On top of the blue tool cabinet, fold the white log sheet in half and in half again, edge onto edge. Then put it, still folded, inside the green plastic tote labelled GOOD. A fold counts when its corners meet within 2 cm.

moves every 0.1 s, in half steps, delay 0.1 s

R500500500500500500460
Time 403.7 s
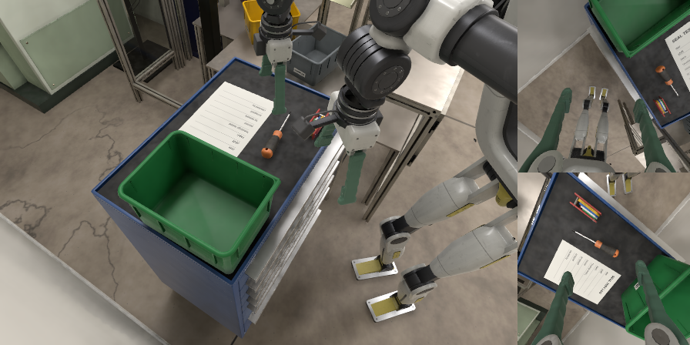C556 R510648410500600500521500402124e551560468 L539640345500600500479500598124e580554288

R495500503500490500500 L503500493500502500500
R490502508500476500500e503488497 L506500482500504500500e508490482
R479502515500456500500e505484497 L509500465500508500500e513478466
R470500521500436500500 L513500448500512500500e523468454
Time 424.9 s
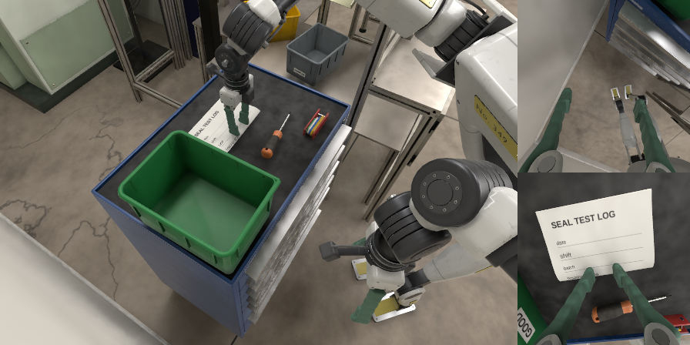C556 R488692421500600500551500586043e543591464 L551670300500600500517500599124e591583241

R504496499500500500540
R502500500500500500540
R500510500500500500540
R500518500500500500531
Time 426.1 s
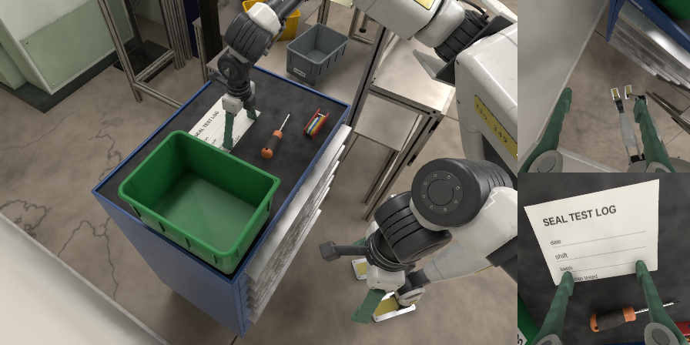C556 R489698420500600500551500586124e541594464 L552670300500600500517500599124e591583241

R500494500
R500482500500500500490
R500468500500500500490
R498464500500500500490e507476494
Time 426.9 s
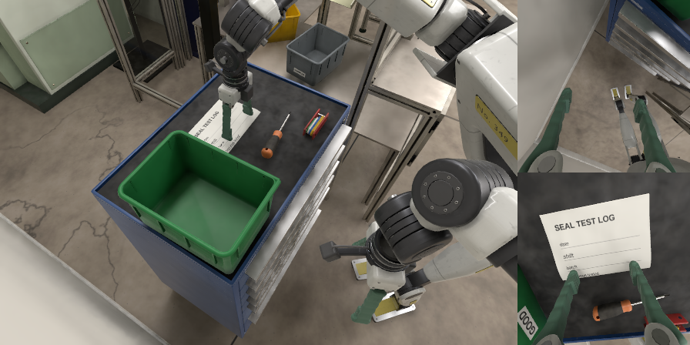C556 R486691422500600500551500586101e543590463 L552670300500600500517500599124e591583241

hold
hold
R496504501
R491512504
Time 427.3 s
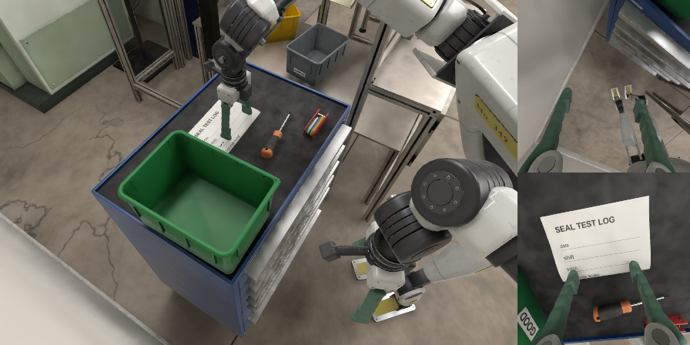C556 R486691422500600500551500586101e543590463 L552670300500600500517500599124e591583241

R489520504
R492524502500502500500
R498526500
R500522500
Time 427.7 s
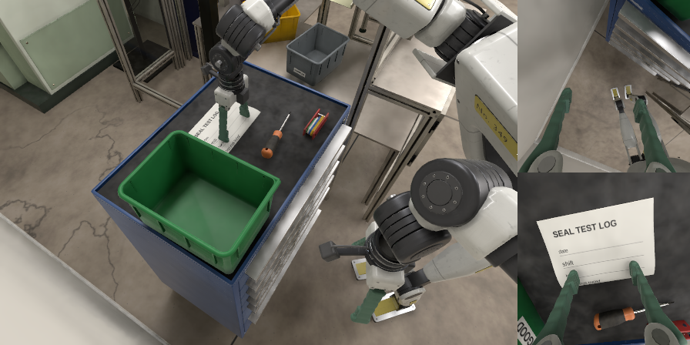C556 R484695423500600500552500586101e541592462 L551670300500600500517500599124e591583241

R500516500
R500510500
R500506500
R500506500500500500490
R500506500500500500490
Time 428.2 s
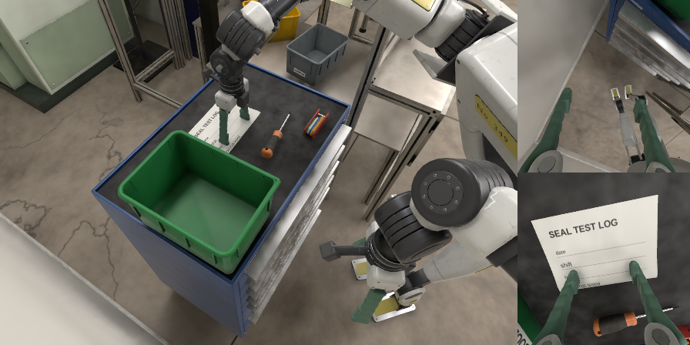C556 R484697422500600500552500586102e541594462 L552670300500600500517500599124e591583241

R500506500500500500490
R500506500500500500490
R500506500500500500490
R500508502500500500490
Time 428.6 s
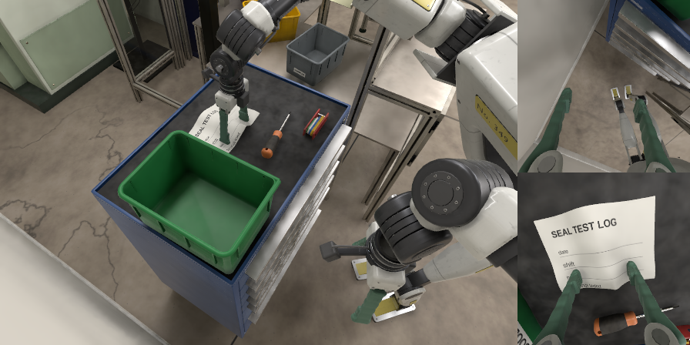C556 R484697422500600500552500586089e541594462 L552670299500600500517500599124e591583241

R500508502500500498490
R500508502500500498490
R500508502500500500490
R500508502500500500490
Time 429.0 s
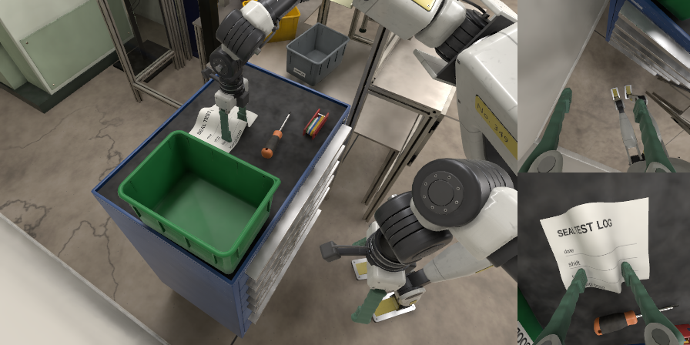C556 R484697422500600500552500586071e541594462 L552670300500600500517500599124e591583241

R500508502500500500490
hold
R500508500500500500497
hold
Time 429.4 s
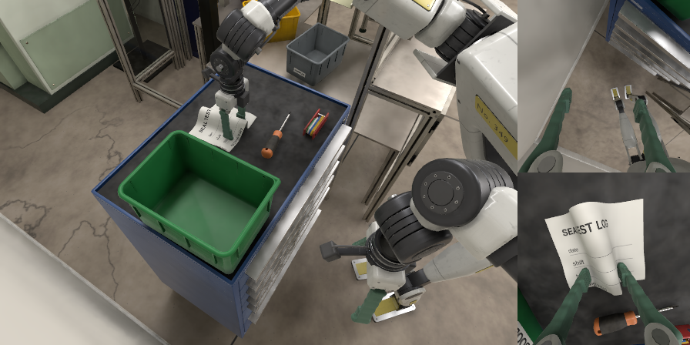C556 R484697422500600500552500586055e541594462 L552670300500600500517500599124e591583241

R500508502500500498490
R500506502500500498490
R500500502500500500490
R500496500500500500490
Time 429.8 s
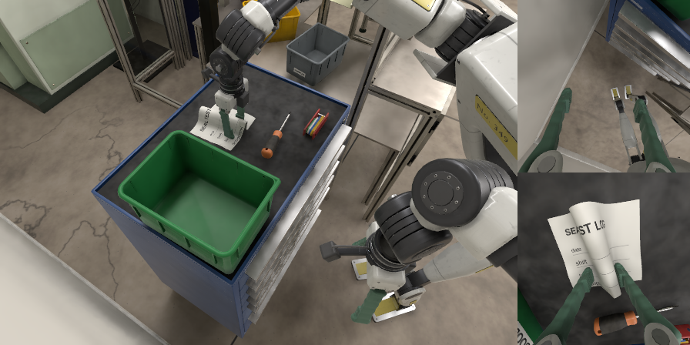C556 R484697422500600500552500586042e541594462 L552670300500600500517500599124e591583241

R500490500500500500490
R500484500500500500490
R500480500500500500490
R500478500500500500490
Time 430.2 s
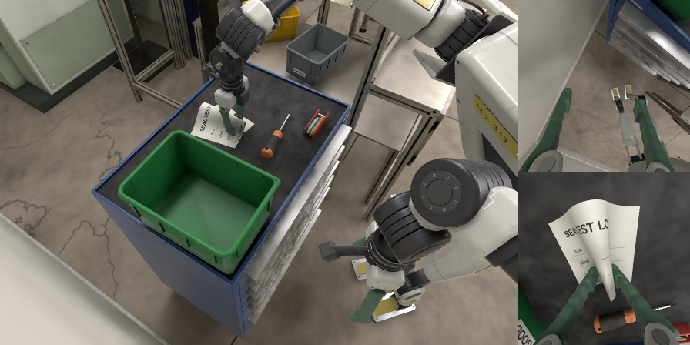C556 R484695422500600500552500586023e541593462 L551670300500600500517500599124e591583241

R500476500500500500492
R500474500500500500494
R500468500
R500460500502496500495
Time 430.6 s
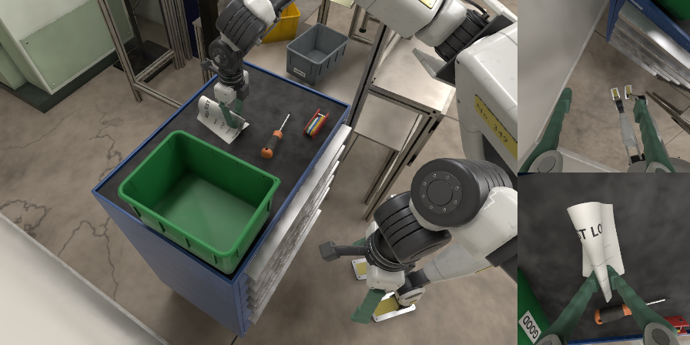C556 R484690422500600500552500585004e542591462 L551670300500600500517500599124e591583241

R498454500506492501500
R495462503513482503500
R491472508519474504500
R490482510522468506500
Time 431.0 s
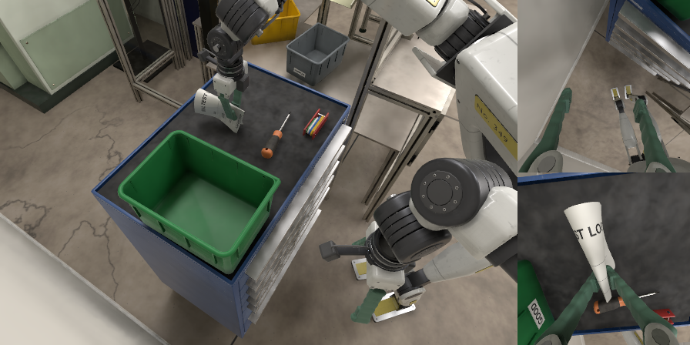C556 R484681423498600504546497589001e544585459 L551670300500600500517500599124e591583241

R488486509524468505500
R486490511524468505500
R486494511524468505500
R486496511522468506500
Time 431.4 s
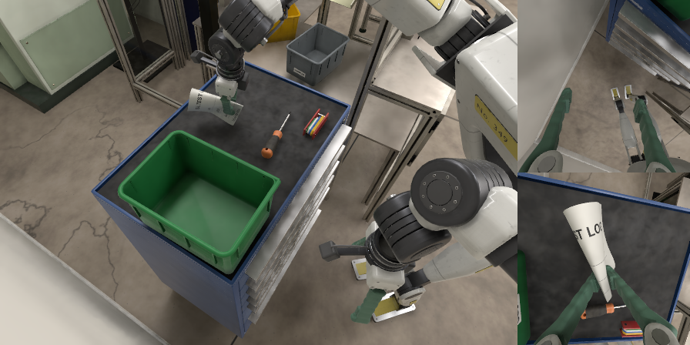C556 R481678425492598520525483595001e544581450 L551670300500600500517500599124e591583241

R486494511522468506500
R484494510522468508500
R484494510524468507500
R486498511524468505500
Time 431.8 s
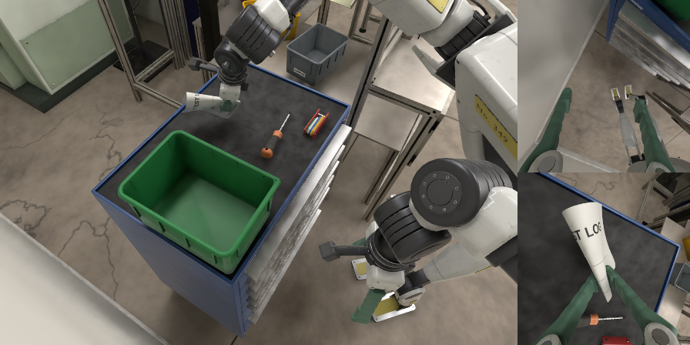C556 R478677427482593532503468595001e544578445 L551670300500600500517500599124e591583241

R484500512522468506500
R484500512522468506500e498504498
R484498510522468506500
R482500512522468508500
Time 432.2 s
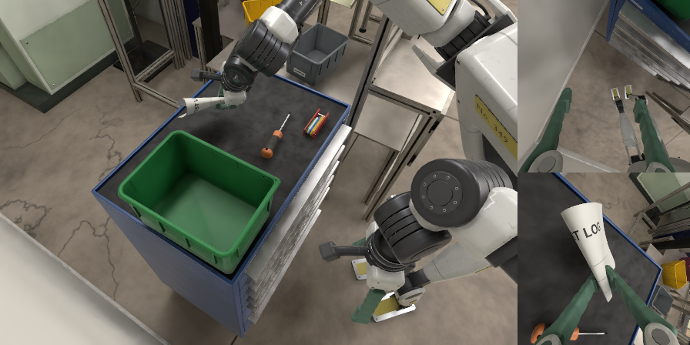C556 R475677430470586541483453586001e545578442 L551670299500600500517500599124e591583241

R482502510522468508500
R484502510522468506500e495510505
R484502510524470505500e494514511
R484506512522470506500e495512513
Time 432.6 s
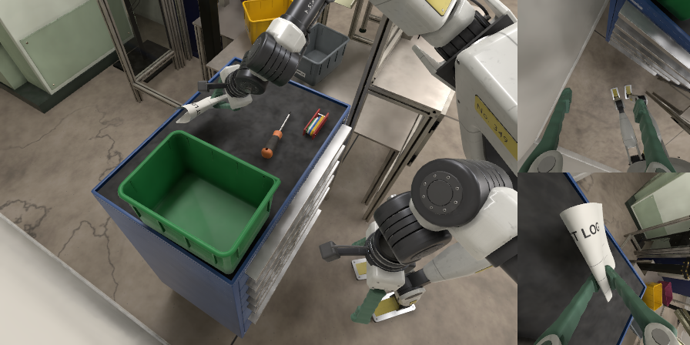C556 R471677432456577546467438571001e544578442 L551670299500600500517500599124e591583241

R482506510522468506500e494514520
R482504510522468506500e494514522
R484504510522468508500e496512517
R484504510524468507500e493518526
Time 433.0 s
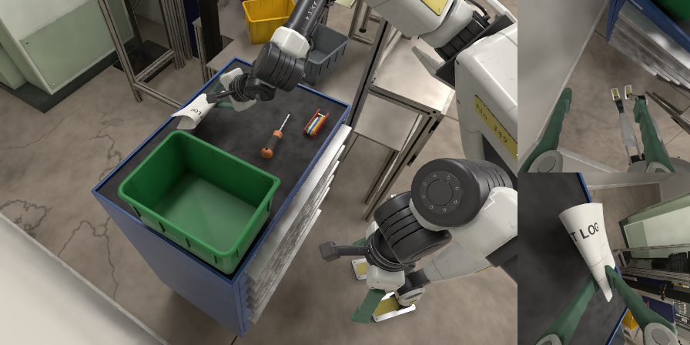C556 R467678434442568546455427551001e543581446 L551670300500600500517500599124e591583241

R484504510522470506500e494520530
R489502506513482503500e498510521
hold
hold
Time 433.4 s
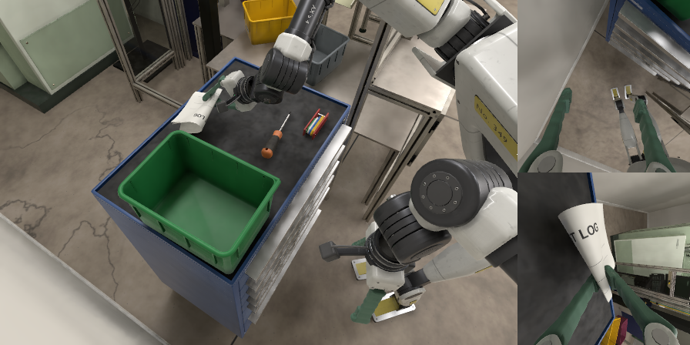C556 R464679436431559542450419531001e542584450 L551670300500600500517500599124e591583241

R500500500500500500500
R500502500
R503510497
R511518494
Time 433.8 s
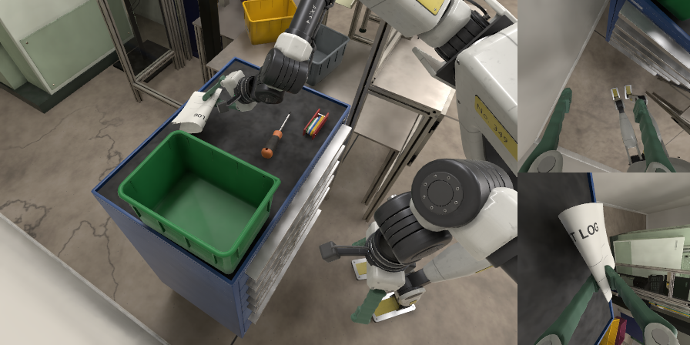C556 R464678436431559542450419530001e542584451 L551670299500600500517500599124e591583241

R518528488
R523536485502498502500
R525542484
R523542485
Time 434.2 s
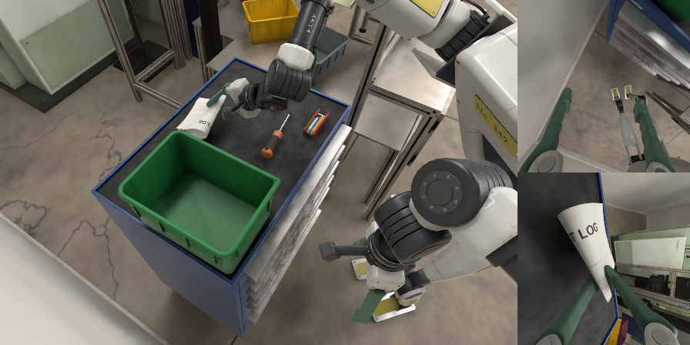C556 R468684434430558542450419530001e540587448 L551670300500600500517500599124e591583241

R518532488500500502500
R516524490500500500500
R514516491494500493500
R513512493490500484514
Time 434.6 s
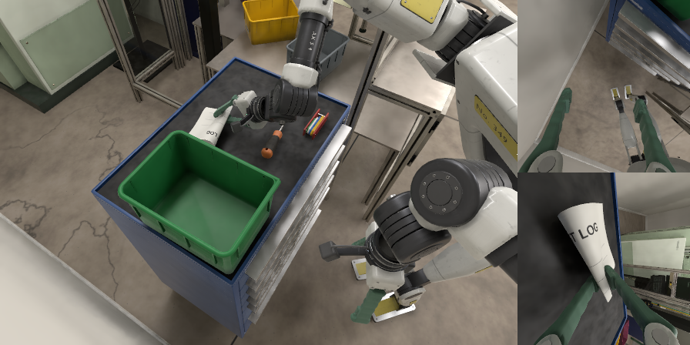C556 R472691431430557542450418529001e538592443 L551670300500600500517500599124e591583241

R511508494487500476508
R511506496483500471520
R510504492482500471500
R512504491482500471525
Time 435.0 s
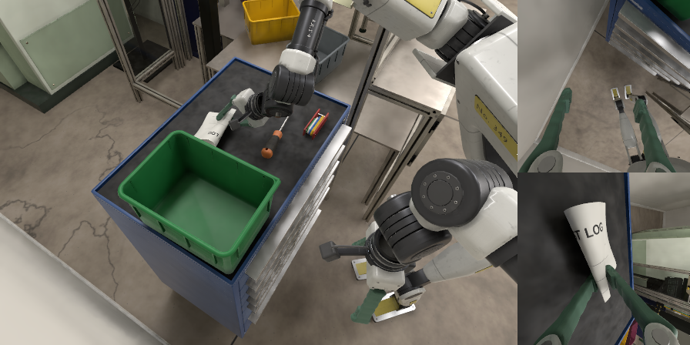C556 R474693430440571536439429536009e540590451 L551670300500600500517500599124e591583241

R514500491481500469500
R514498491481500467522
R514500491481500467500
R516500490481500467518
